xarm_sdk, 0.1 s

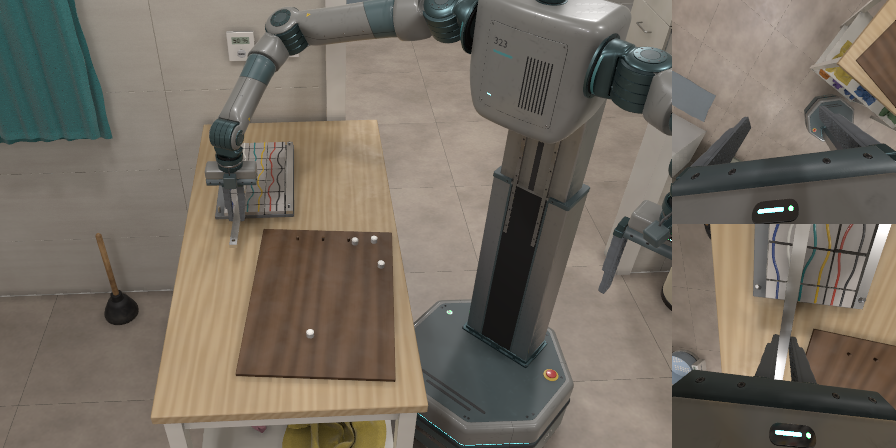R 535 -547 75, 0 0 -100, -69 72 0, 19. L 539 487 477, 0 0 -100, 0 -100 0, 128. Base. Camera 1397 626 1262, -56 -52 -65, -68 73 0
right.set_servo_cartesian([534.9, -546.9, 74.8, -180.0, 0.3, -136.1])
right.set_gripper_position(128)
left.set_servo_cartesian([538.7, 487.1, 477.0, 179.9, 0.1, 0.0])
left.set_gripper_position(850)
base.move(0.0, 0.0, 0.0)

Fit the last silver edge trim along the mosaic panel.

right.set_servo_cartesian([497.0, -622.8, 74.8, -180.0, -0.3, -135.1])
right.set_gripper_position(61)
base.move(-0.2, -0.1, 0.0)
